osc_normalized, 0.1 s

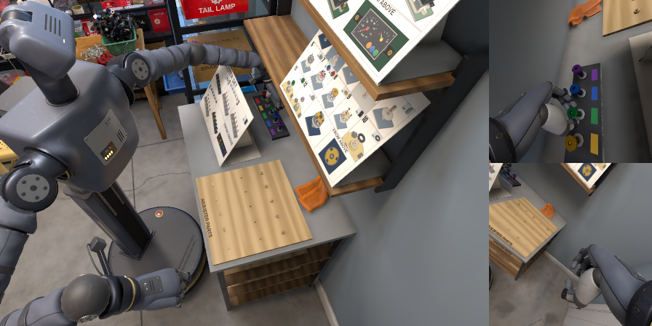R 441 -300 352, 0 0 -100, 76 65 0, 11, tips 17 28 107, 17 66 108, 6 43 74, -10 40 66, -21 39 60. L 451 649 66, -13 5 -99, -92 36 14, 20, tips 15 -29 124, 24 -63 125, 6 -65 125, -10 -42 57, -22 -42 51. Base. Camera 661 -401 1082, -19 55 -81, 95 31 -1

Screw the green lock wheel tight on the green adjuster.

[0.000, 0.000, 0.000, 0.000, 0.000, 0.000, 0.76, 0.000, 0.000, 0.000, 0.000, 0.000, 0.000, 0.000, 0.000, 0.000, 0.000, 0.000, 0.000, 0.000, 0.000, 0.000, 0.000, 0.000, 0.000, -0.003, -0.001, -0.230, 0.91, 0.000, 0.000, 0.000, 0.000, 0.000, 0.000, 0.000, 0.000, 0.000, 0.001, -0.012, -0.007, 0.000, 0.000, 0.000, 0.000, 0.000, 0.000]
